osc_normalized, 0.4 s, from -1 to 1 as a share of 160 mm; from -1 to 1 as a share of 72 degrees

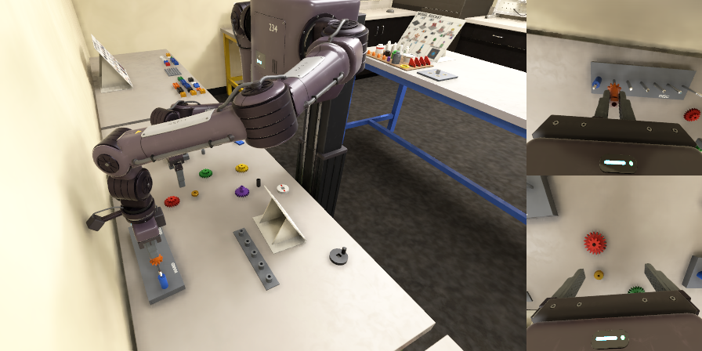R 425 -129 82, 0 0 -100, 0 -100 0, 110. L 575 198 118, 1 0 -100, 0 -100 0, 16. Base. Camera 574 739 699, -40 -69 -60, -87 50 0

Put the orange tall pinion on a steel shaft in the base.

[0.000, 0.000, 0.000, 0.000, 0.000, 0.000, -1.00, -0.001, 0.002, -0.023, 0.000, 0.000, 0.000, 1.00, 0.000, 0.000, 0.000]
